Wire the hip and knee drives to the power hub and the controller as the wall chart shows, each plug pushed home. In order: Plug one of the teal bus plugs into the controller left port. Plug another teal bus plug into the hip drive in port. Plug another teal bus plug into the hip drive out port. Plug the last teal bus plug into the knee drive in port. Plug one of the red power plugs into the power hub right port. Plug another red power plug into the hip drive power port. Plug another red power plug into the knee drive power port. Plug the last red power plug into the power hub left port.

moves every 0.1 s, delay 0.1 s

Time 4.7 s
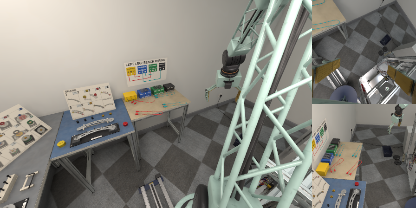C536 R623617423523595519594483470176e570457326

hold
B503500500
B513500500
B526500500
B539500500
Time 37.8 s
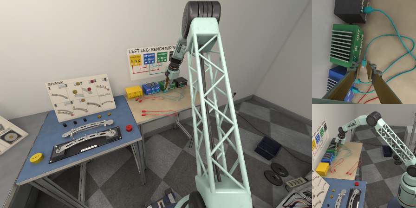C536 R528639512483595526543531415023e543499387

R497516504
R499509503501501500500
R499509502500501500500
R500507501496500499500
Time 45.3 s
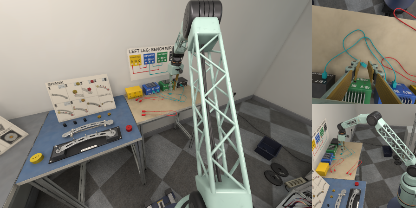C536 R542632499497600505409500458031e544499387

R501497500505490503500
R504496501509483505500
R507496503511479507500
R510497505511477509500
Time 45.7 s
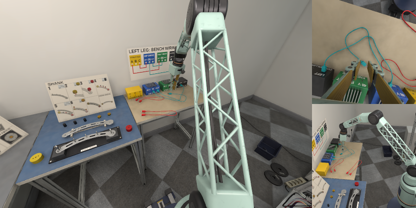C536 R543631499491599513418500442031e546495384

R511498506510477510500
R512499506509478511500
R512498505509478512500
R512500505508477513500
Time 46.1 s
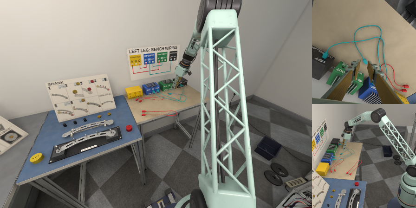C536 R546630501476595519438500422031e556494382

R512501505507476515500
R512504506506475516500
R509506506505475516500
R503509504503478515500
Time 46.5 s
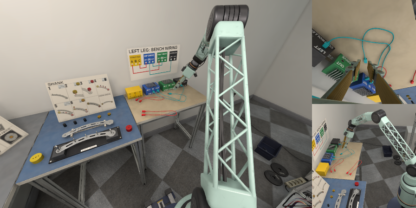C536 R551631503451586515472500404031e569502387

R498512503502483512500
R495511501501489509500
R496507500
R499503500
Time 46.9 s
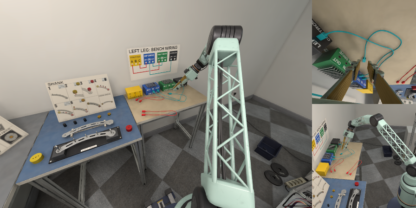C536 R551635504438578504493500400031e577517396

hold
hold
R494507500
R488514501
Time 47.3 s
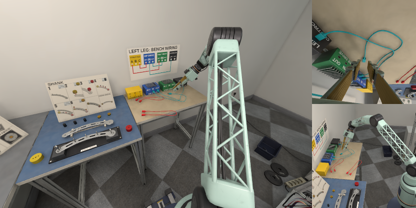C536 R551635504437578505493500400031e578519397

R483521502500499500500
R483521501
R486518501
R489512501
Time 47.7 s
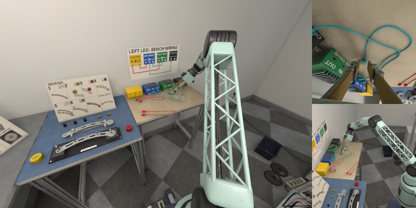C536 R545642504437578504494500400031e575522399

R494506501
hold
hold
R501500500500500500469
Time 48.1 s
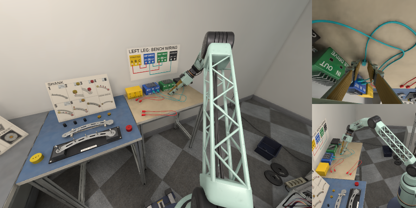C536 R542646505437578504494500400031e573523401

hold
hold
hold
hold
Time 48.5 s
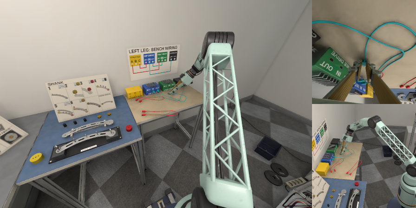C536 R542646505437578504494500400016e574523401

hold
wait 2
R500489500500504500500
R500478500500509500500
R502468499501516500500
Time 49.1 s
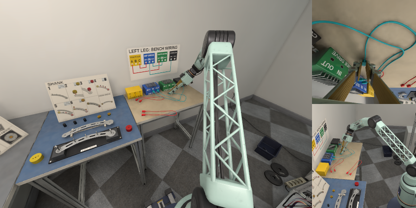C536 R542643505437577506490500400016e573522400

R503470500500523500500
R506480499500528500500
R507491499500530500500
R508499498500531499500
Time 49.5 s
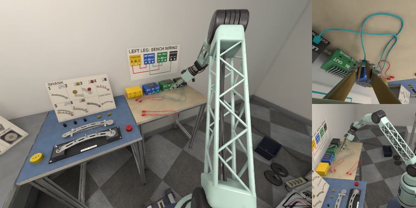C536 R544633505441576527458500409016e572505389

R508501499500531499500
R506503501500531498500
R504506505500530498500
R499508511500525498500
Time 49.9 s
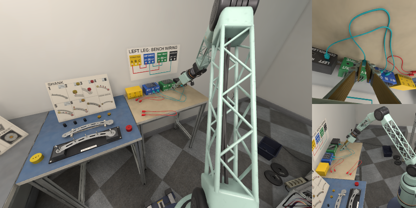C536 R547634505457576550424499436016e567492378

R494510517500519498500
R492510519500512499500
R492507517500508499500
R495504511
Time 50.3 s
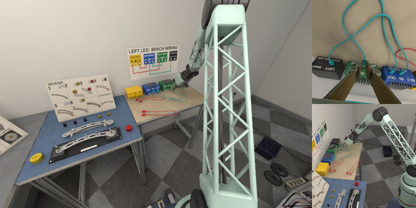C536 R545638510470576557411499455016e559491378

hold
hold
hold
R499500503
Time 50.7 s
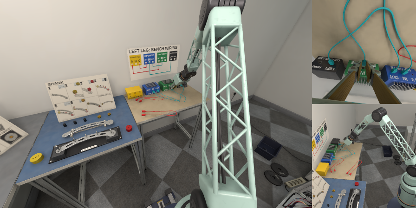C536 R544639513473576559409500458016e557492380

R497500507
R496500509
R496500509
R497499508
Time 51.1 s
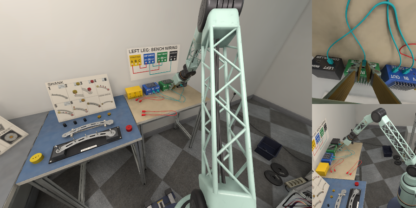C536 R543639516473577558409500458016e557493381

R496499507
R496499507
R497499507501500500500
R497500508
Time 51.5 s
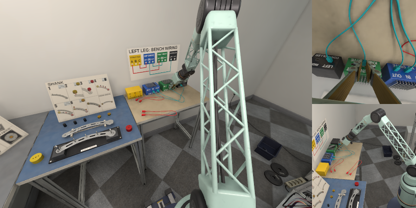C536 R541639518473577558409500458016e556494382

R496500509
R496500509
R495500510
R496500508
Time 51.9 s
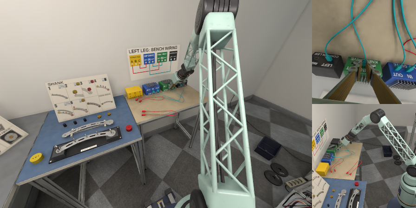C536 R540639520473577558409500458016e555495383

hold
hold
R498500505500500501515
R499500504
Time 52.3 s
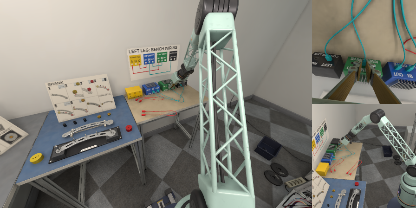C536 R540638521473577557409500458016e555496383

R499501502
R500500499502499500500
R503495493501495500500
R505488487499490499500
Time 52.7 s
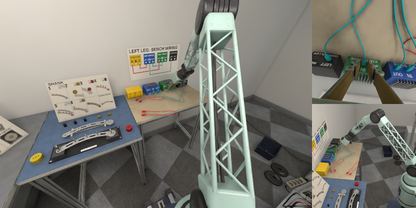C536 R540638520472576558410500456031e555496383

R503482478498483499500
R496479473497476498500
R485481472496472498500
R472485474495471498500
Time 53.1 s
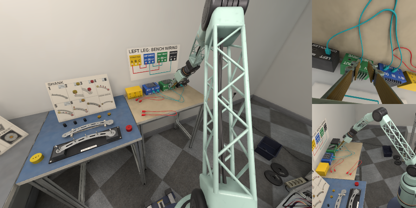C536 R540631512461578548424502435031e560492380

R463490478495471497500
R458490479496471497500
R455492480497471497500
R456493481497471497500
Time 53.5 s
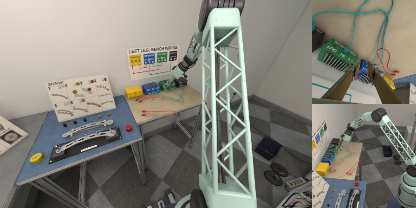C536 R525626502450583526455502411031e557493380

R456494482497470497500
R456495481497470497500
R456497481498470497500
R457498482499471497500
